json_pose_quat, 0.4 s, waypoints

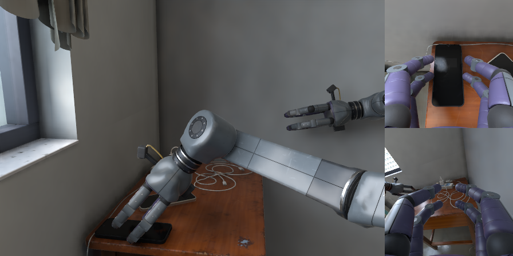R 564 -49 925, 62 76 -18, 71 -65 -27, 29, tips 22 -25 176, 22 24 176, -22 24 176, -22 -24 176. L 506 542 777, 46 45 -77, 70 -72 -1, 66, tips 22 43 176, 22 -43 176, -22 -46 176, -22 44 176. Camera -128 812 1132, 81 -55 -21, -56 -83 0
{"right": {"position": [0.564, -0.049, 0.925], "rotation": [0.352, -0.732, -0.231, -0.535], "gripper": 0.029, "thumb": [0.022, -0.025, 0.176], "index": [0.022, 0.024, 0.176], "middle": [-0.022, 0.024, 0.176], "ring": [-0.022, -0.024, 0.176]}, "left": {"position": [0.506, 0.542, 0.777], "rotation": [0.131, -0.871, -0.354, -0.315], "gripper": 0.066, "thumb": [0.022, 0.043, 0.176], "index": [0.022, -0.043, 0.176], "middle": [-0.022, -0.046, 0.176], "ring": [-0.022, 0.044, 0.176]}}

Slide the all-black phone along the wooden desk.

{"right": {"position": [0.564, -0.048, 0.925], "gripper": 0.030}, "left": {"position": [0.525, 0.560, 0.775], "rotation": [0.134, -0.868, -0.356, -0.318], "gripper": 0.067, "middle": [-0.022, -0.034, 0.175], "ring": [-0.022, 0.037, 0.176]}}
